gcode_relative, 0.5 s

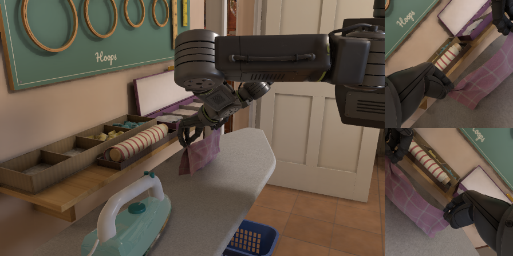R 522 -98 1012, 20 2 -98, 97 13 20, 0, tips 16 41 100, 19 52 106, 3 50 106, -11 44 102, -23 46 92. L 528 80 1010, 20 -2 -98, -98 10 -20, 0, tips 9 -45 99, 15 -45 105, 2 -50 107, -11 -41 102, -23 -43 92. Base. Camera 37 911 1366, 48 -82 -30, -87 -50 0

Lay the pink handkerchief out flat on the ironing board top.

T1 G91 G1 X-24.8 Y1.5 Z-15.5 A0.7 B-3.0 C0.2 S0.5
T1 M100 (index) -0.4 -1.5 -0.3
T2 G91 G1 X-23.2 Y-0.6 Z-15.2 A-0.3 B-2.6 C-1.1 S0.0
